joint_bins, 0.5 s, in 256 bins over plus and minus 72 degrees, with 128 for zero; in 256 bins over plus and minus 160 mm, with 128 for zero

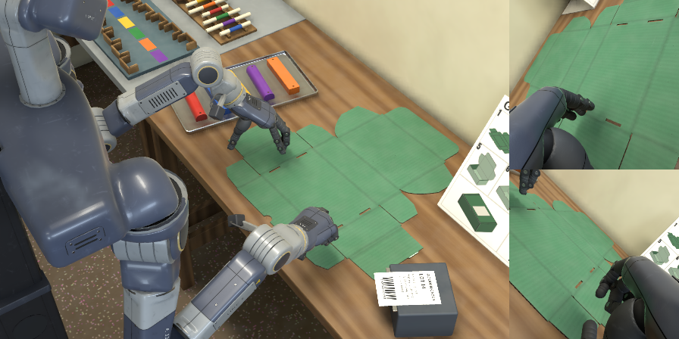R joints -50 -17 45 120 23 -52 -12, 439 -149 59, 30 12 -95, 89 33 32, 17, tips 17 25 107, 17 70 108, 6 44 74, -10 40 66, -22 39 60. L joints 43 32 -56 99 37 -82 -12, 497 144 63, -5 3 -100, -82 57 6, 96, tips 15 13 123, 21 -104 125, 4 -106 125, -13 -107 122, -28 -105 102. Torso joints 595. Base. Camera -173 -942 1259, 37 61 -70, 84 -54 -3

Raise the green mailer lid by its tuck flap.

151 193 137 94 99 90 95 45 128 128 128 128 128 128 128 128 128 128 128 128 128 128 128 122 136 135 115 119 130 148 255 128 128 128 128 128 128 128 128 128 128 128 128 128 128 128 128 128 128 128
